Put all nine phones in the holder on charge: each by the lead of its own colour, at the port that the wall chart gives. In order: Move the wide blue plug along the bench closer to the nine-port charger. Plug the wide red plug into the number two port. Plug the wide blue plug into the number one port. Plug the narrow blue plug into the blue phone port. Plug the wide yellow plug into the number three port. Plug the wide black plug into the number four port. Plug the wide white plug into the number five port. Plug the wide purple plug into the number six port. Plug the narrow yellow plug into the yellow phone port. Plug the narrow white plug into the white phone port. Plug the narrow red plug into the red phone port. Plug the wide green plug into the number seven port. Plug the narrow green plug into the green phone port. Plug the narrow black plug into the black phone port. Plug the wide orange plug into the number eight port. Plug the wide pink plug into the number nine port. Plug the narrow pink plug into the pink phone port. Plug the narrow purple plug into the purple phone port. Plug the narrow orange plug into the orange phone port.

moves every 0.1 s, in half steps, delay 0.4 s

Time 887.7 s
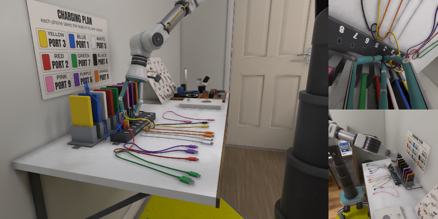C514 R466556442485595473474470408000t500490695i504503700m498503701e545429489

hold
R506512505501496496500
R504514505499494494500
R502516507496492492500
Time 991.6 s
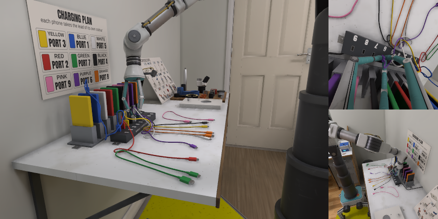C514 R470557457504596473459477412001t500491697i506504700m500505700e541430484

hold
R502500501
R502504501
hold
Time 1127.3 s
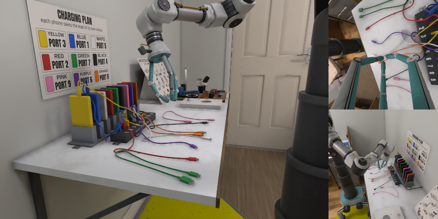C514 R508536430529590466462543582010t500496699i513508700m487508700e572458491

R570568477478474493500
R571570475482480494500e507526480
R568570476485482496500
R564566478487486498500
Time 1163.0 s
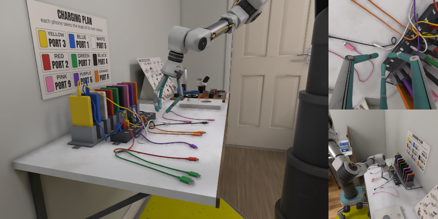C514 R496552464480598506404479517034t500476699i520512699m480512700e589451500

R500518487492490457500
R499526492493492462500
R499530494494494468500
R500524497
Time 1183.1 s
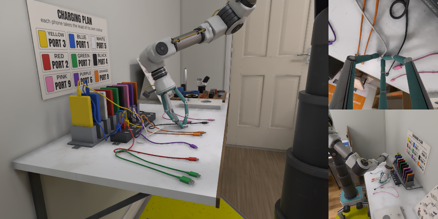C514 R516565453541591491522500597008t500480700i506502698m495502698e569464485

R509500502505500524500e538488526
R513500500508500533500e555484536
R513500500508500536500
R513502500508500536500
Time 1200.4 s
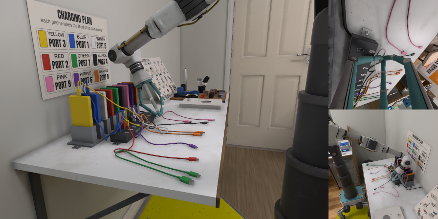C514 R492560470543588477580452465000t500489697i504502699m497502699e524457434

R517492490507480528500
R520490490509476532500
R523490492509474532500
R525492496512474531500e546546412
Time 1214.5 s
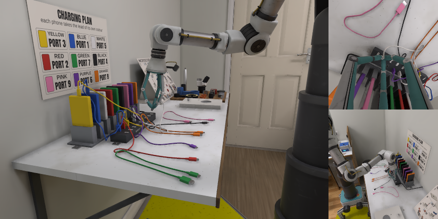C514 R488552470482598506471500404000t500489697i504502699m498502699e595486470

R493508502
R493502502
R493500502
R495500504
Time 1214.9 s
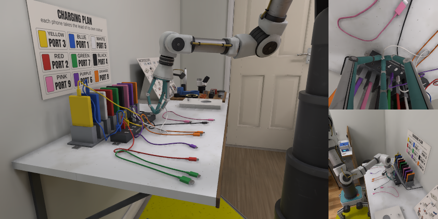C514 R489557470477597507471500404000t500489697i504502699m498502699e598487468

R493500502
R495500504
R492500504
hold
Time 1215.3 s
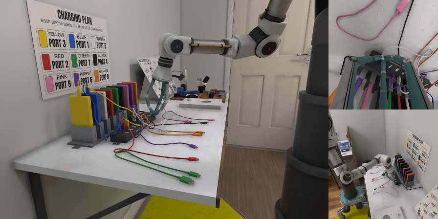C514 R488558470477597507471500404000t500489697i504502699m498502699e597487468

R492500504500500503500
hold
hold
hold
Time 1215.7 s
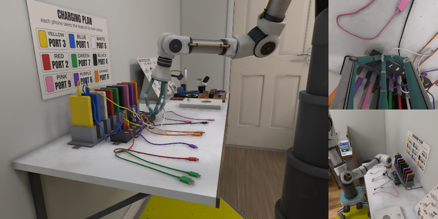C514 R487558470478597507471500404000t500489697i504502699m498502699e595487468

hold
R503498502
R507494500
R507484500500498497500
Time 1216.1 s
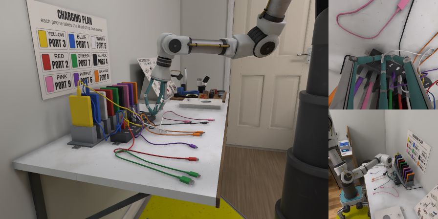C514 R486557471477597507471500404000t500489697i504502699m498502699e595487468

R504472498497498490500
R497462500495500484500
R489460502493500480500
R478462506494500478500
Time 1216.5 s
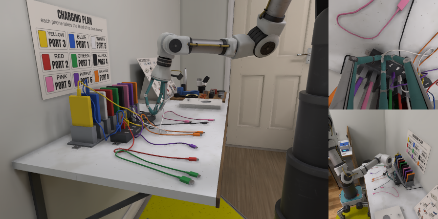C514 R487556470477597507471500404000t500489697i504502699m498502699e596487469

R466466509494500478500
R455472514493500480500
R449478514494500481500
R464486511495500486500
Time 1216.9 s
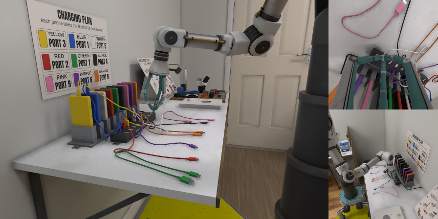C514 R486550470487599504471500404000t500489697i504502699m498502699e587485470

hold
hold
R503500502
hold
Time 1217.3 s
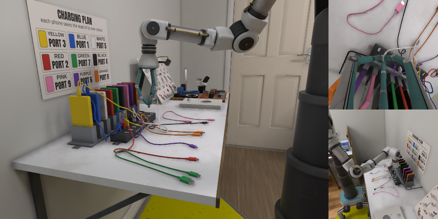C514 R479546472498600501471500404000t500489697i504502699m498502699e572480469

R501498498
R502476481
R502452464498502499500
R500434450497502498500
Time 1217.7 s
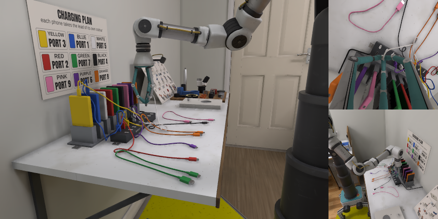C514 R478545472500600500471500404000t500489697i504502699m498502699e571480469

R498428446
R495428444497502498500e466482499
R490430443497502498500e460468513
R479434444495502496500e448452523
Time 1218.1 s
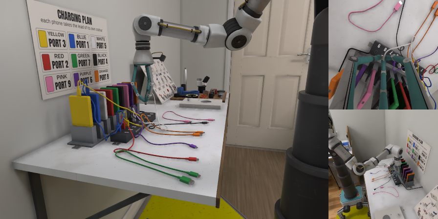C514 R478539467500600500470500404000t500489697i504502699m498502699e570480468

R469440444495502496500e438444523
R455448446494502495500e428438516
R447456448495502496500e421432509
R440460447495502496500e417430501
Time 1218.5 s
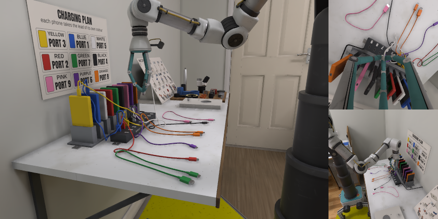C514 R476528459501600498469499405000t500489697i504502699m498502699e564476470

R437462448495504496500e416426495
R436466452495504496500e416424489
R432470457e421432476
R434480468496502499500
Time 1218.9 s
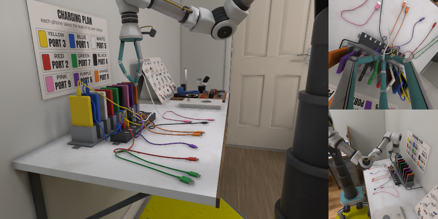C514 R468519449504600496468497405000t500489697i504502699m498502699e553465472

R436490475496502499500
R439498485495502496500
R440502487
R437506491496502499500
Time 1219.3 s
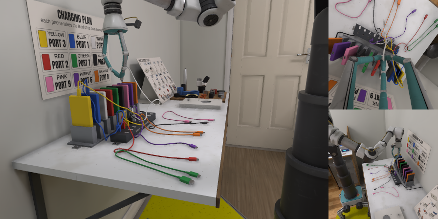C514 R455513440506600494466496406000t500489697i504502699m498502699e540454470

R440510490497502500500
R453516492
R472522494
R488528499
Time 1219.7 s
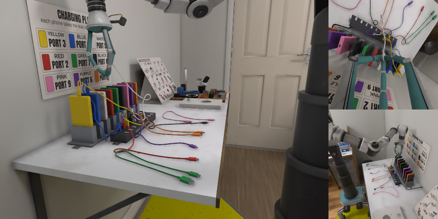C514 R445512437509599491466495406000t500489697i504502699m498502699e530448460

R499528502
R503522502
hold
hold
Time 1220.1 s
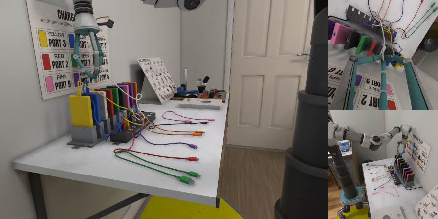C514 R437516435509599490465494407000t500489697i504502699m498502699e524445453

hold
hold
hold
hold
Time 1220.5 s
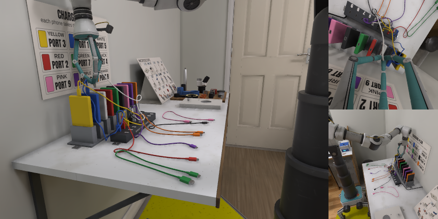C514 R436519436508599490465494407000t500489697i504502699m498502699e524446452

R507498500
hold
hold
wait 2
R504506501
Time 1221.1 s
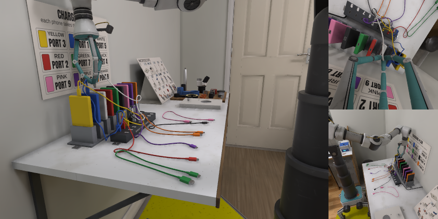C514 R437518435508599490465494407000t500489697i504502699m498502699e524446453

R506510499
R506514499
R506514499
R506510499
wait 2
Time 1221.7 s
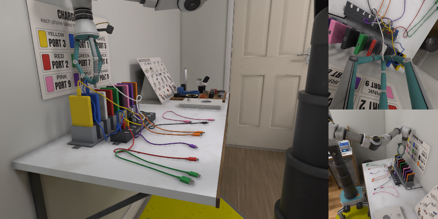C514 R437520435508599490465494407000t500489697i504502699m498502699e524447452

hold
R503504502
R503508502
R503510502
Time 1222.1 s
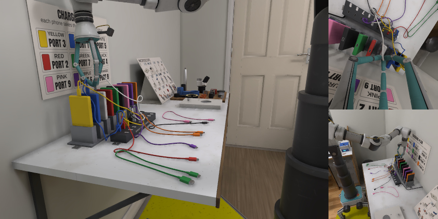C514 R437521435508599490465494407000t500489697i504502699m498502699e525447452

R506508502
R506508502
hold
hold
hold
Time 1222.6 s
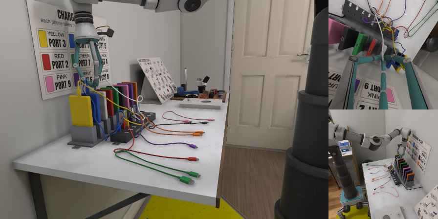C514 R437522435508599490465494407000t500489697i504502699m498502699e524447451

R504506501498494496500
R504508501498490493500
R504510501496486492500
R504512501496488495500
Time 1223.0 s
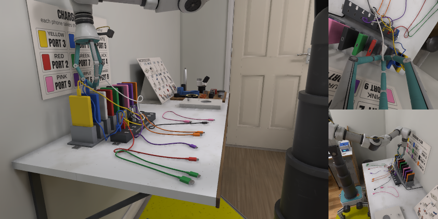C514 R437522435508599490465494407000t500489697i504502699m498503699e524447451

R508510503496498502500
R512510504498510509500
R515510504502520511500
R514508501507524510500
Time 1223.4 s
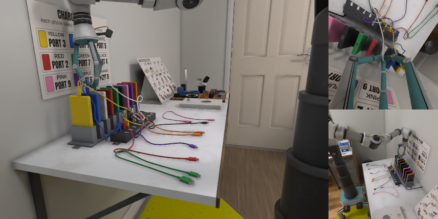C514 R437522435512599489471493405000t500489697i504502699m498503699e521444447

R508510499509522504500
R504510498507516498500
R503510500502502494500
R503510502498492493500
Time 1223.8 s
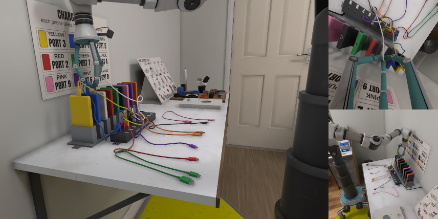C514 R437522435507599489465492407000t500489697i504502699m498503699e526449453

R505510504495488496500
R508510503494488498500
hold
hold
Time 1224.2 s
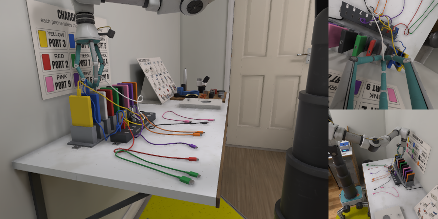C514 R437522435507599492459495409000t500489697i504502699m498503699e525448451

hold
hold
R505512504500496497500
R505514506499494494500
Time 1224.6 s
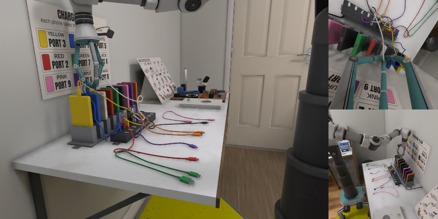C514 R437523435508599490465493407000t500489697i504502699m498503699e524447451

R504516505498492493500
R505518506495494494500
R509518504496498499500
R512516507498506506500
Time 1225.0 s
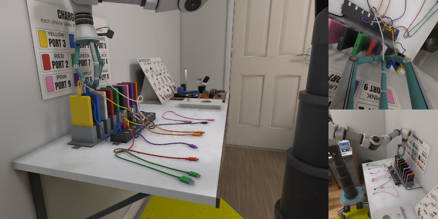C514 R437523435510599490466493406000t500489697i504502699m498503699e523446450

R515514504504512511500
R514514501509514512500t500528488
R511514498508512506500
R506516499507510498500
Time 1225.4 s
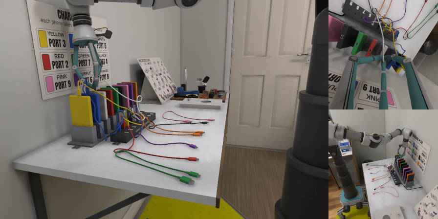C514 R437523436510599488467492406000t500490697i504503699m498503699e522445449

R503516502500502493500
R505514504498496493500
R506514505496492495500
R509514504497494498500
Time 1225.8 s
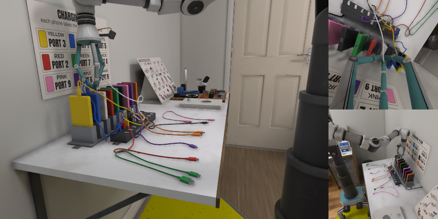C514 R437523435506600492461495408000t500490697i504503699m498503699e526449453

hold
hold
hold
R508516506498500499500
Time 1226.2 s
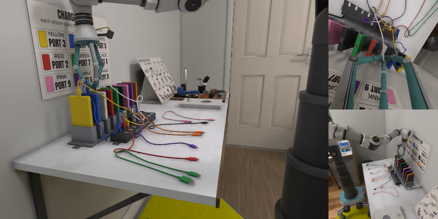C514 R437523435509599491464494407000t500490697i504503699m498503699e524447450

R508518506
R509520504
R509522504
hold
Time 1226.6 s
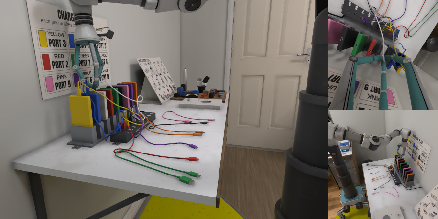C514 R437523435509599490464494407000t500490696i504503699m498503699e524447450

hold
hold
R510518503
R510520503
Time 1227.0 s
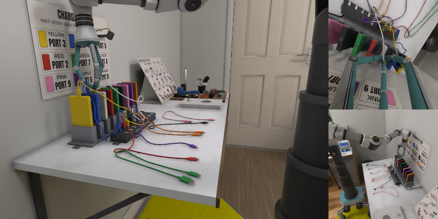C514 R437524436509599490465493407000t500490696i504503699m498503699e524447450

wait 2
R508516503
R508512503
R506508502
R507504500
R507500500
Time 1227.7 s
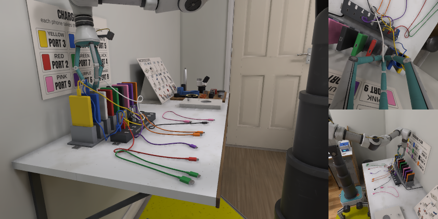C514 R437524436508599490465493407000t500490696i504503699m498503699e524447450

R506498502
R506498502
hold
hold
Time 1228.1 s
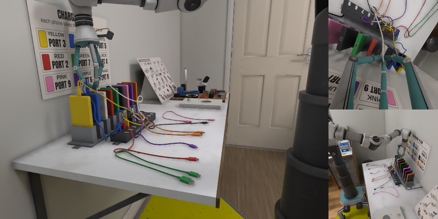C514 R437524435509599490464494407000t500490697i504503699m498503699e524447450

R504500501
R504502501
hold
hold
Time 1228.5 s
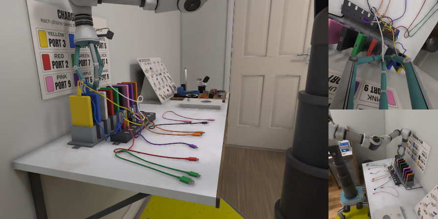C514 R437524435509599490464494407000t500489697i504503699m498503699e524447450

Rt500499498i490494494m510493493
Rt500489500i511506501m489504500
Rt500490499m489505500
Rt500489500m489506502
Rt500497502
Rt500501503
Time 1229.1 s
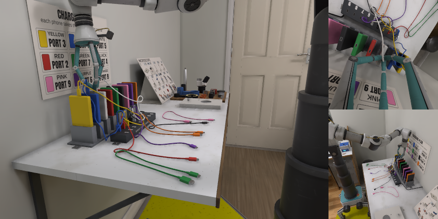C514 R437524435509599490464494407005t500484696i506502698m496502698e524447450

hold
hold
hold
hold
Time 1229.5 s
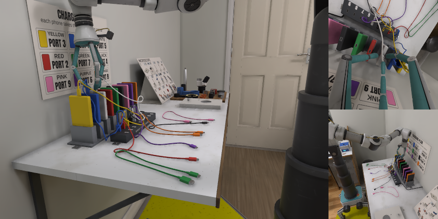C514 R437524435509599490464494407025t500477698i515508700m485508700e524447450

R504490501t500500501
R504478501
R506468502
R506462502
R509454504e494478511
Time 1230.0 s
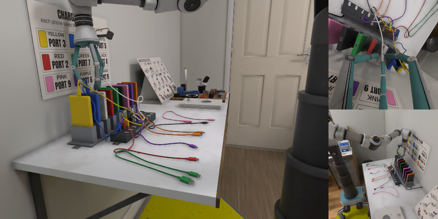C514 R437523435509599490464494407025t500478700i515508700m485508700e524447450

R511446506
R514440511
R516438512
R511454508
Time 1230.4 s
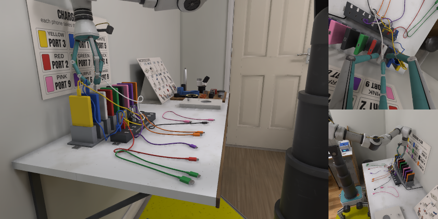C514 R437517436509599490464494407025t500478700i515508700m485508700e524446453

hold
R506496502
hold
hold
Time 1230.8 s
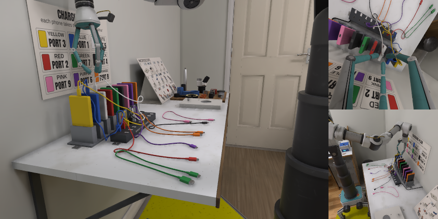C514 R439507437509599490464494407025t500478700i515508700m485508700e525443458

Rt500509500i498499500m502499500
hold
hold
hold
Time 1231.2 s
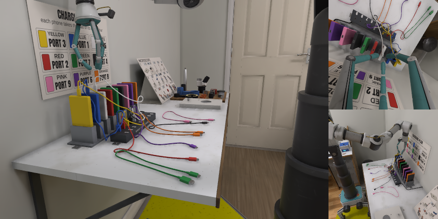C514 R439506438509599490464494407025t500478700i515508700m485508700e525443458

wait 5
R542496477501508498500
R582492454503516500500e542536541
R615496433504524498500e557532565
R621504431505530496500e550504570
